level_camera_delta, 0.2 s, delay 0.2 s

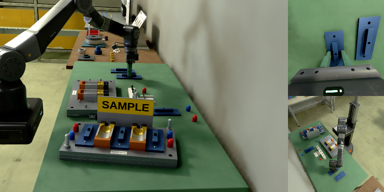R -49 525 1641, 0 100 0, -12 0 99, 34. Base. Camera 1412, 2 37 93, 100 -6 0

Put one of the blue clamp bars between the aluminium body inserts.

R500503499500500500466 B500500500
